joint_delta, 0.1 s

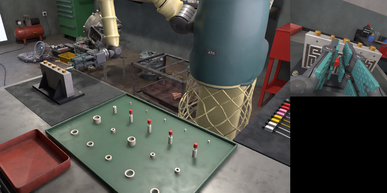R joints 150 39 -27 138 -31 84 -15, 606 -522 125, 98 -20 -3, -20 -98 0, 11. Torso joints 582. Camera 1323 344 522, -74 -48 -48, -55 84 0

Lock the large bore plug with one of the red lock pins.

R505514451468430501532496
